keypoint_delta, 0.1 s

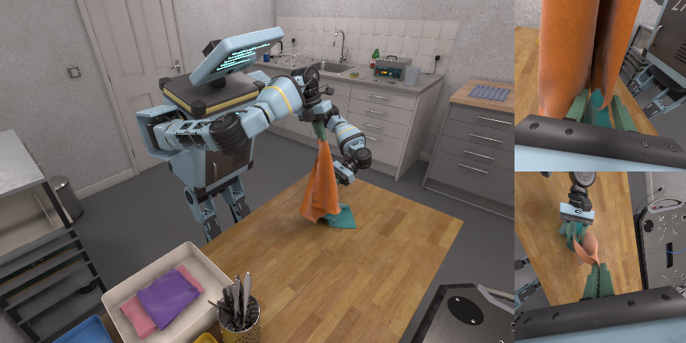R 205 434 876, 31 94 -14, 66 -32 -67, 2. L 237 684 934, -85 38 -36, -39 0 92, 42. Base. Camera 1651, -2 54 84, 100 4 0

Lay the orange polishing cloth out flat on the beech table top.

R500500500503498497497501503 L507497504500500500500500500 B500500500
